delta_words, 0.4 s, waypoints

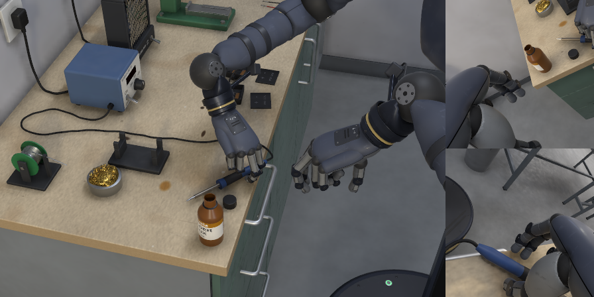R 34 921 950, 1 100 0, 57 0 -82, 33, tips 15 23 124, 24 71 125, 6 71 125, -10 40 67, -21 39 59. L 165 738 723, 0 100 0, 100 0 -10, 62, tips 15 -8 125, 23 -85 126, 6 -85 126, -10 -40 66, -21 -39 60. Camera 941, -1 67 74, 100 1 0

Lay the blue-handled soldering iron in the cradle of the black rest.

R down 5 tipaway 0 close 2t500503500i500498500m500498500r500499499l499500500 L right 0 tipaway 0 open 1t500500500i500500500m500500500r500500500l500500500
